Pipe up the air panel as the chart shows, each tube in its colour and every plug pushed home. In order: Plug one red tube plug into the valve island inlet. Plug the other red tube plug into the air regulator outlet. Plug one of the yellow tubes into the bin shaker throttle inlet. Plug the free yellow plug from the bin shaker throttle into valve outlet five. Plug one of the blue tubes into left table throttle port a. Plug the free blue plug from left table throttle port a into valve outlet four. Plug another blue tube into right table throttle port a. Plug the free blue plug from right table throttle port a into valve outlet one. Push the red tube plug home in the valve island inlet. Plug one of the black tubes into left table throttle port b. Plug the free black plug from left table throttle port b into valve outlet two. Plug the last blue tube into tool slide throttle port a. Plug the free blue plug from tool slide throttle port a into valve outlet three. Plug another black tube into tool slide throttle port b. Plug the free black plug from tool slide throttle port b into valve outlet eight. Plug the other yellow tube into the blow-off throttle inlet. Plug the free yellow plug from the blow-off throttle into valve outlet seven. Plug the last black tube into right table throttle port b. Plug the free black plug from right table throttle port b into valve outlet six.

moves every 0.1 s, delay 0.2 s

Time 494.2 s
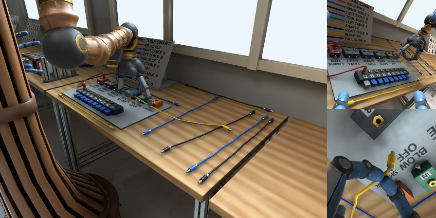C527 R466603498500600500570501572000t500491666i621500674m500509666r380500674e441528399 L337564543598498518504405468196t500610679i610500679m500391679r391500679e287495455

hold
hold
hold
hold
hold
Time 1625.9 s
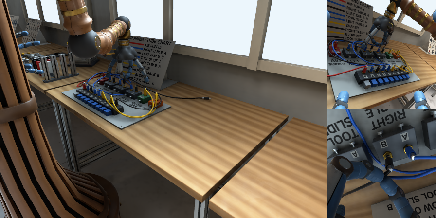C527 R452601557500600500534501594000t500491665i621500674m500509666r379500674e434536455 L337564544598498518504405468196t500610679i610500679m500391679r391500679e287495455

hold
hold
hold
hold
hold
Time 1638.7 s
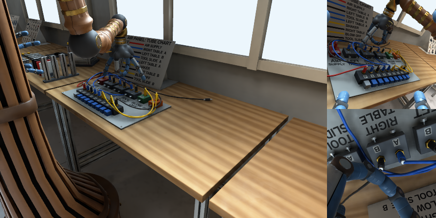C527 R447599559500600500534501594000t500494662i621500675m500507662r379500675e434535457 L337564544598498518504405468196t500610679i610500679m500391679r391500679e287495455

R529482488500499500500t500489501i516500490m500511501r478500485
R536480487i516500489r484500489
R540483486i512500491r489500491
R543488486499499500500i509500493
R543495487499496500500r497500497e514499499
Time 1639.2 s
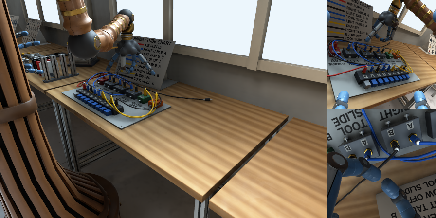C527 R459592554500600500533500595011t500484663i637500665m500515662r360500662e434536455 L337564543598498518504405468196t500610679i610500679m500391679r391500679e287495455

R544500489500493500500
R545503489500492499500r497500497
R546503489500492499500
R547505488500492500500
R548508488500492500500r496500496
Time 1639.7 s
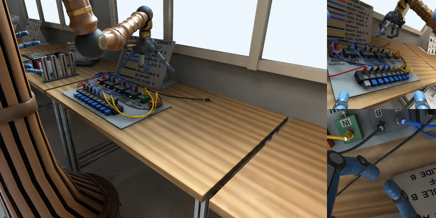C527 R482589548499600500524500597015t500482663i646500657m500517663r357500660e441535454 L337564543598498518504405468196t500610679i610500679m500391679r391500679e287495455

R547510489500492499500
R547510491500492499500r496500496
R544509491500491500500r497500497
R542508491500492499500
R538508491500493499500
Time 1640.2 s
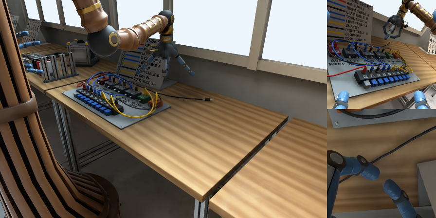C527 R508594542499600499508501600015t500482663i646500657m500517663r357500660e452532455 L337564543598498518504405468196t500610679i610500679m500391679r391500679e287495455

R536508491500494499500e523492499
R535507491r497500497
R534507491
R533508492501500500500
R533508492r497500497
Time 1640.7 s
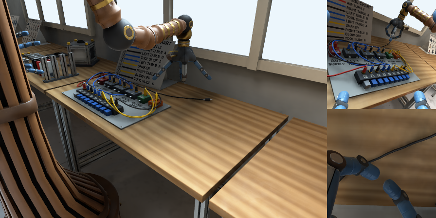C527 R530599537500600499496501600015t500482663i646500658m500518663r358500661e466528456 L337564543598498518504405468196t500610679i610500679m500391679r391500679e287495455

R531508492
R529509492r497500497
R525510493r497500497
R522511495r497500497
R518511496r497500497
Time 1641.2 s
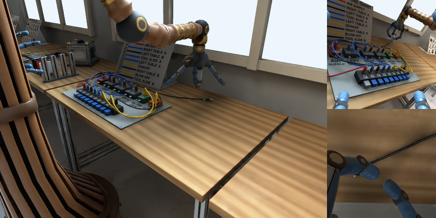C527 R548604533499600499496501600015t500482663i646500658m500518663r360500663e477522459 L337564543598498518504405468196t500610679i610500679m500391679r391500679e287495455

R515511497r497500497
R511512498
R509512499r495500496
R506512499
R504512500
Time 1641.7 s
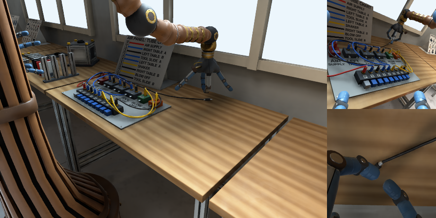C527 R558611531499600499496501600015t500482663i646500658m500518663r363500665e484517462 L337564543598498518504405468196t500610679i610500679m500391679r391500679e287495455

R502510500r495500496
R501506501r495500496
hold
hold
R499499499
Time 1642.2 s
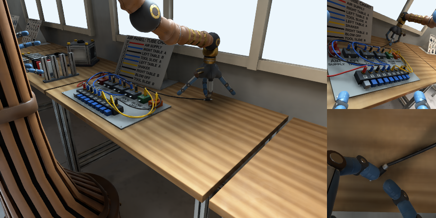C527 R560618531499600499496501600015t500482663i646500658m500518663r356500660e487514466 L337564543598498518504405468196t500610679i610500679m500391679r391500679e287495455

Rr498500498
hold
hold
Rr497500497
R498499500
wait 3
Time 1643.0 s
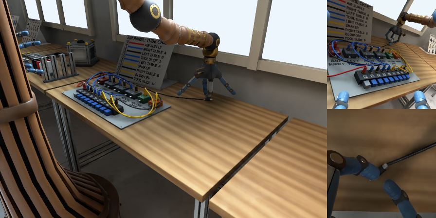C527 R560618531499600499496501600015t500482663i646500658m500518663r356500660e487514466 L337564543598498518504405468196t500610679i610500679m500391679r391500679e287495455

R497499500500504500500
R494500500500508500500
R490501501500512499500
R488502502500514499500
R487503502500516500500
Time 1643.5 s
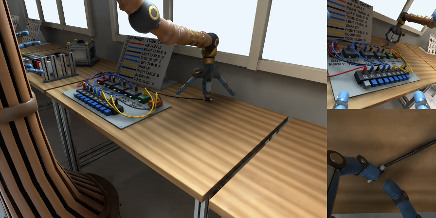C527 R558618531500600499504501600015t500482663i646500658m500517663r356500660e486515465 L337564543598498518504405468196t500610679i610500679m500391679r391500679e287495455

R489502502500515500500
R490501501500512500500
R493500501500508500500
R496499500500504500500
hold
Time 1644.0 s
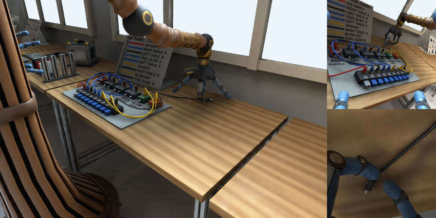C527 R553619533500600499530501595015t500482663i646500658m500518663r356500660e480519465 L337564543598498518504405468196t500610679i610500679m500391679r391500679e287495455

hold
hold
R500501498
R501503498
R501505498
R500506499
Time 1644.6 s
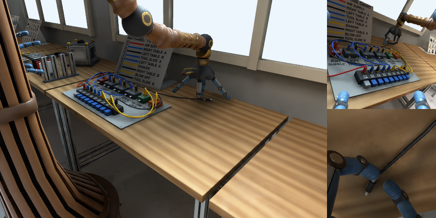C527 R552620532500600499532501595015t500482663i646500658m500517663r356500660e480519465 L337564543598498518504405468196t500610679i610500679m500391679r391500679e287495455

R500505499
R499504499
R499503499
R499503499
R500502500
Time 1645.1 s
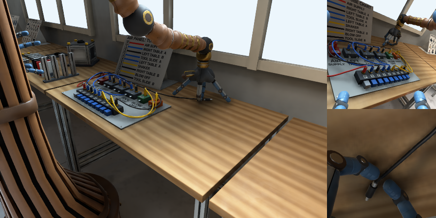C527 R552623532500600499532501595015t500482663i646500658m500517663r356500660e481518466 L337564543598498518504405468196t500610679i610500679m500391679r391500679e287495455

hold
hold
R499499499
hold
hold
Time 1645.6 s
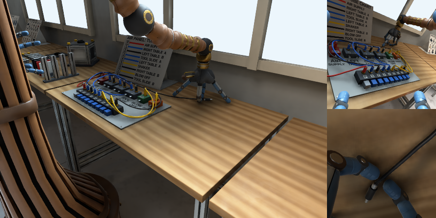C527 R553624532500600499532501595015t500482663i646500658m500518663r356500660e481518466 L337564543598498518504405468196t500610679i610500679m500391679r391500679e287495455

R499499500
R498499500
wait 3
Rt500505500m500495500r498500498
hold
Rt500505500m500495500
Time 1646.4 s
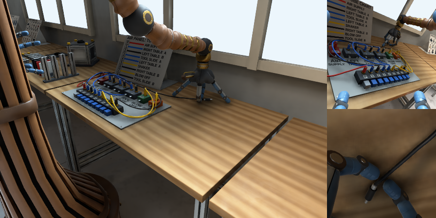C527 R552624532500600499532501595015t500482663i646500658m500518663r356500660e480518466 L337564543598498518504405468196t500610679i610500679m500391679r391500679e287495455

Rt500505500m500495500
Rt500505500m500495500
Rt500505500m500495500
Rt500506499m500494499
Rt500504498m500495499
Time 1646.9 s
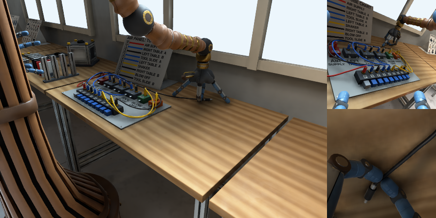C527 R552624532500600499532501595002t500489664i646500658m500511664r357500661e481518466 L337564543598498518504405468196t500610679i610500679m500391679r391500679e287495455

Rt500504497i499500501m500494496r498500498
Rt500506495i495500504m500491494r502500501
Ri492500507r505500504
Ri492500507r506500504
Ri492500506m500492494r504500503
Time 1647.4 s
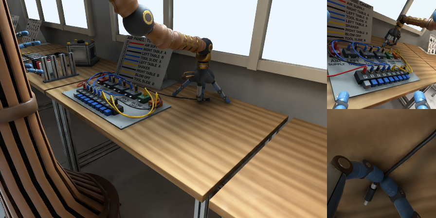C527 R552624532500600499532501595000t500491665i645500659m500510665r359500662e481518466 L337564543598498518504405468196t500610679i610500679m500391679r391500679e287495455

Ri491500507
R499499500i491500507r501500501
R499498500i492500506
R499495500i492500506
R499492500i492500506
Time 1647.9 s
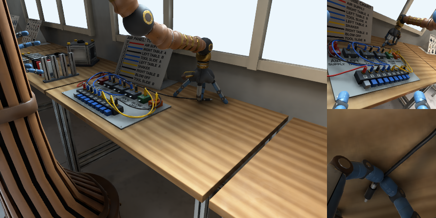C527 R552623532500600499532501595000t500491665i641500662m500510665r367500669e481518466 L337564543598498518504405468196t500610679i610500679m500391679r391500679e287495455

R499490500i492500506
R498488499i494500504
R498487499i498500501
R497486500i501500499
R497485501i499500500
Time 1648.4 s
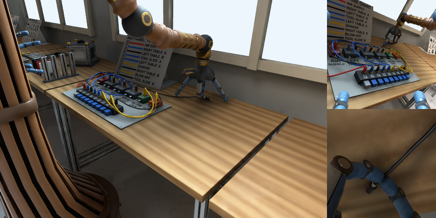C527 R552619532500600500532500595000t500491665i630500670m500510665r368500669e479519464 L337564543598498518504405468196t500610679i610500679m500391679r391500679e287495455

R496484501i497500502
R495482501i496500502
R494481501i496500502
R494482500
R495486500i497500502e500500496
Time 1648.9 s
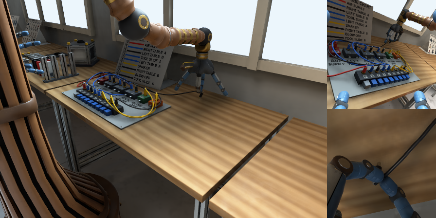C527 R550611533500600500532500595000t500491665i627500672m500510665r368500669e477521462 L337564543598498518504405468196t500610679i610500679m500391679r391500679e287495455

R497491500i496500502
hold
Ri499500500
Ri499500500
hold
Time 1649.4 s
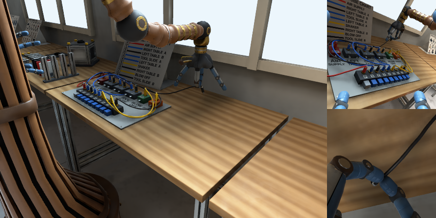C527 R549605533500600499532501595000t500491665i621500675m500510665r368500669e476522460 L337564543598498518504405468196t500610679i610500679m500391679r391500679e287495455

hold
hold
Ri501500500
hold
hold
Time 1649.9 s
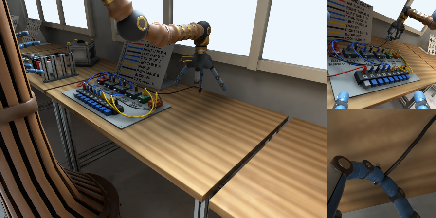C527 R549605533500600499532501595000t500491665i620500675m500510665r368500669e476522460 L337564543598498518504405468196t500610679i610500679m500391679r391500679e287495455

hold
hold
hold
hold
hold
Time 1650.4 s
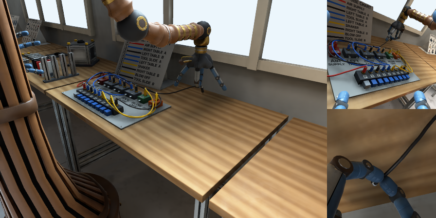C527 R549605533500600499532501595000t500491665i621500675m500510665r368500669e476522460 L337564543598498518504405468196t500610679i610500679m500391679r391500679e287495455

hold
hold
hold
hold
hold
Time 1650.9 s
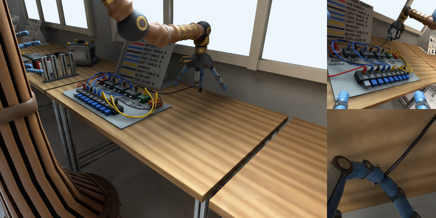C527 R549605533500600499532501595000t500491665i621500675m500510665r368500669e476522460 L337564543598498518504405468196t500610679i610500679m500391679r391500679e287495455

hold
hold
hold
hold
hold
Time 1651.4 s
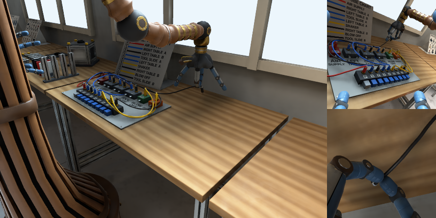C527 R549605533500600499532501595000t500491665i621500675m500510665r368500669e476522460 L337564543598498518504405468196t500610679i610500679m500391679r391500679e287495455

hold
hold
hold
hold
hold
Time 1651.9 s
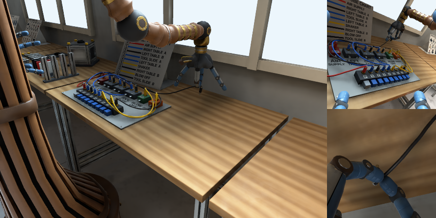C527 R549605533500600499532501595000t500491665i621500675m500510665r368500669e476522460 L337564543598498518504405468196t500610679i610500679m500391679r391500679e287495455

hold
hold
hold
hold
hold
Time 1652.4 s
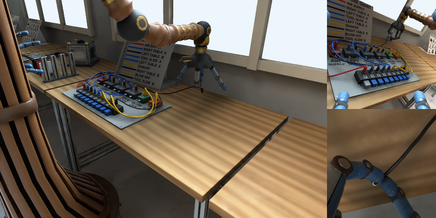C527 R549605533500600499532501595000t500491665i621500675m500510665r368500669e476522460 L337564543598498518504405468196t500610679i610500679m500391679r391500679e287495455

hold
hold
hold
hold
hold
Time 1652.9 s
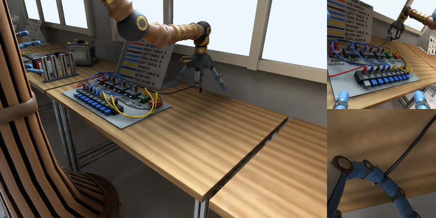C527 R549605533500600499532501595000t500491665i621500675m500510665r368500669e476522460 L337564543598498518504405468196t500610679i610500679m500391679r391500679e287495455

hold
hold
hold
hold
hold
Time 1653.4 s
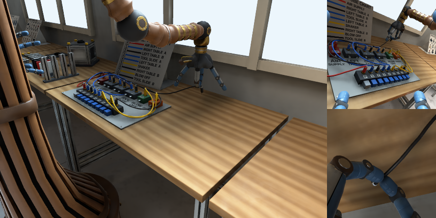C527 R549605533500600499532501595000t500491665i621500675m500510665r368500669e476522460 L337564543598498518504405468196t500610679i610500679m500391679r391500679e287495455

hold
hold
hold
hold
hold
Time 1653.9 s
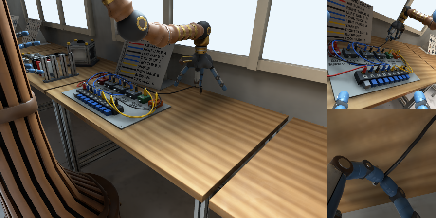C527 R549605533500600499532501595000t500491665i621500675m500510665r368500669e476522460 L337564543598498518504405468196t500610679i610500679m500391679r391500679e287495455

hold
hold
hold
hold
hold
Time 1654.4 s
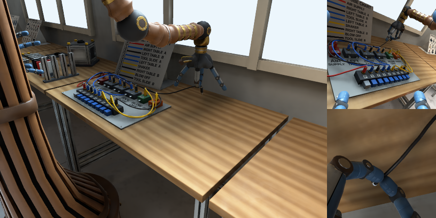C527 R549605533500600499532501595000t500491665i621500675m500510665r368500669e476522460 L337564543598498518504405468196t500610679i610500679m500391679r391500679e287495455

hold
hold
hold
hold
hold
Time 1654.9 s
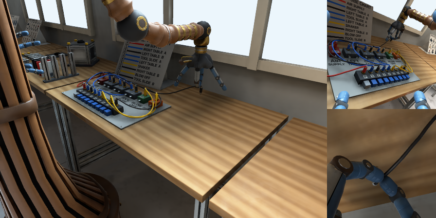C527 R549605533500600499532501595000t500491665i621500675m500510665r368500669e476522460 L337564543598498518504405468196t500610679i610500679m500391679r391500679e287495455

hold
hold
hold
hold
hold
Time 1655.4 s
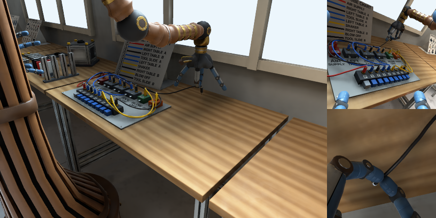C527 R549605533500600499532501595000t500491665i621500675m500510665r368500669e476522460 L337564543598498518504405468196t500610679i610500679m500391679r391500679e287495455

R492493500500502500500
R485488500500503500500
R477483500500504500500
R472479501500506500500
R469478503500506500500
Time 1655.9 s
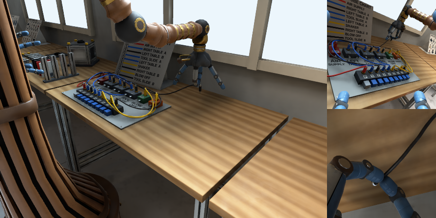C527 R546603533500600499534501594000t500491665i621500675m500510665r368500669e473524459 L337564543598498518504405468196t500610679i610500679m500391679r391500679e287495455

R468479503500506501500
R468481504499506501500
R469482505499506501500
R468483505500506501500
R467484505500507500500
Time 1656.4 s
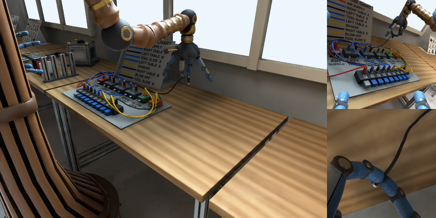C527 R530591535500600500544500590000t500491664i621500675m500510664r368500669e462529456 L337564543598498518504405468196t500610679i610500679m500391679r391500679e287495455

R467485506499508500500
R468484506499510501500
R467484507500510501500
R465485508500510501500
R464487508500511501500
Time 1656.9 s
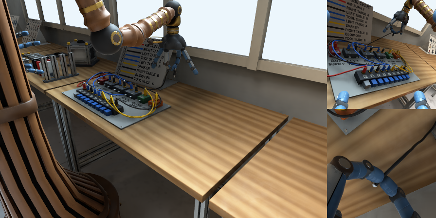C527 R513583538500600500557500582000t500491664i621500675m500510665r368500669e453532456 L337564543598498518504405468196t500610679i610500679m500391679r391500679e287495455

R465487509500511500500
R465488509500510500500
R465489508500510501500
R465491507500510501500
R465493506500510501500
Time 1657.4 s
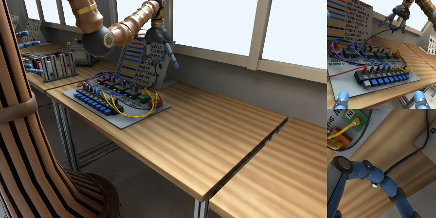C527 R494575543500600500573500569000t500491665i621500675m500510665r368500669e445534456 L337564543598498518504405468196t500610679i610500679m500391679r391500679e287495455

R465496505500510501500
R467499504500510500500
R468500503500510500500
R468500502500510501500
R469500502500510501500
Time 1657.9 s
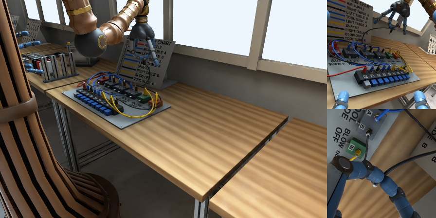C527 R475572547500600500585500553000t500491665i621500675m500510665r368500669e439535456 L337564544598498518504405468196t500610679i610500679m500391679r391500679e287495455

R469500502500510501500
R469500501500510500500
R470500500500510500500
R476499500500508501500
R484499500500505501500
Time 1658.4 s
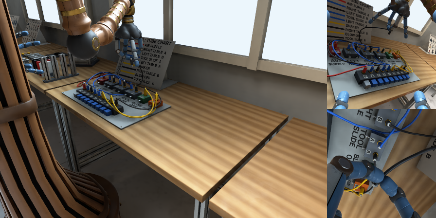C527 R457572549500600500594500535000t500491665i621500675m500510665r368500669e433536454 L337564544598498518504405468196t500610679i610500679m500391679r391500679e287495455

R492500499
hold
hold
hold
hold
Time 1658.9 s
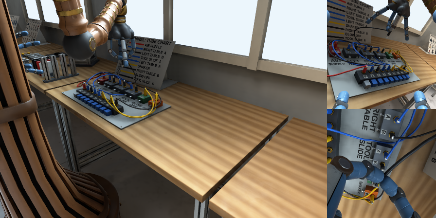C527 R449572549499600500596501527000t500491665i621500675m500510665r368500669e430536453 L337564543598498518504405468196t500610679i610500679m500391679r391500679e287495455

hold
R502500499
hold
hold
hold
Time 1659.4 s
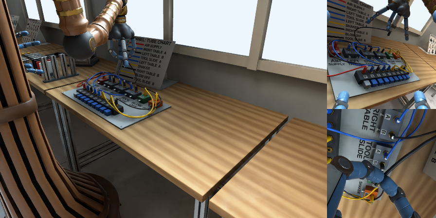C527 R450572549499600500596501527000t500491665i621500675m500510665r368500669e431536453 L337564543598498518504405468196t500610679i610500679m500391679r391500679e287495455

hold
hold
hold
hold
hold
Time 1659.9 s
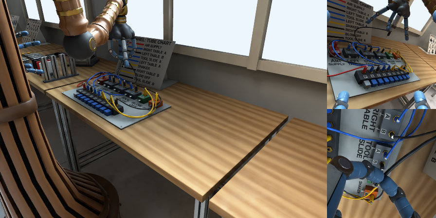C527 R450572549499600500596501527000t500491665i621500675m500510665r368500669e431536453 L337564543598498518504405468196t500610679i610500679m500391679r391500679e287495455

hold
hold
hold
hold
hold
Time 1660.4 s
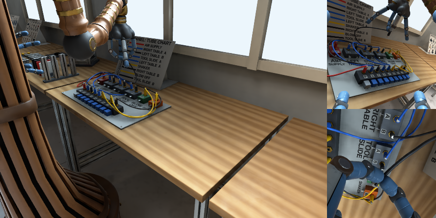C527 R450572549499600500596501527000t500491665i621500675m500510665r368500669e431536453 L337564543598498518504405468196t500610679i610500679m500391679r391500679e287495455

hold
hold
hold
hold
R497503494500499500500
